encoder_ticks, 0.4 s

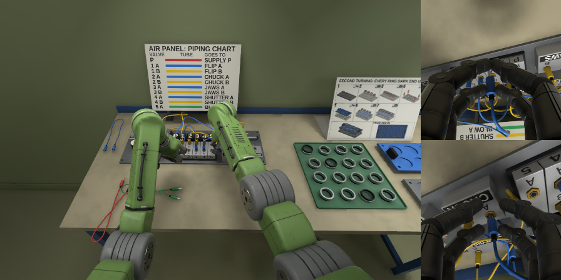R joints -16 38 35 21 18 -95 -21, 715 -63 77, 29 -10 -95, 41 91 3, 18, tips 19 -16 147, 18 18 147, -18 16 147, -18 -16 147. L joints -4 8 39 80 55 -132 -54, 610 132 147, 37 -13 -92, 34 94 0, 0, tips 18 6 146, 18 -6 146, -18 -12 146, -18 13 146. Torso joints 773. Base. Head 0 46. Camera 116 1 741, 70 0 -72, 0 -100 0
1867,2476,2452,2290,2257,965,1814,18,19,-16,147,18,18,147,-18,16,147,-18,-16,147,1999,2137,2495,2959,2672,541,1430,0,18,6,146,18,-6,146,-18,-12,146,-18,13,146,773,0,0,2048,2048,2568

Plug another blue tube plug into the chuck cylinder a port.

1866,2476,2451,2289,2257,965,1815,19,19,-16,147,18,19,147,-18,16,147,-18,-16,147,1999,2137,2495,2959,2672,541,1430,1,18,3,144,18,-2,144,-18,-4,144,-18,5,144,773,0,0,2048,2048,2569
